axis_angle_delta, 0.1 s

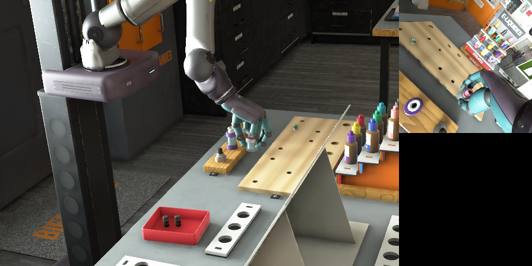R 592 -141 71, -3 2 -100, 95 30 -2, 20, tips 15 29 124, 24 64 125, 6 65 125, -10 43 56, -22 42 51. Base. Camera 1266 -1505 733, -48 79 -38, 87 49 -8

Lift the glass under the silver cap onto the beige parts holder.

position: 3.2 0.7 -2.4; rotation: 0.34 -0.31 0.89 0.9; gripper: 0.5; thumb: 0.2 1.5 -0.5; index: -0.1 -0.7 -0.2; middle: 0.0 -0.7 -0.2; ring: 0.0 0.0 0.0; little: 0.0 0.0 0.0
base: 0.0 0.0 0.0
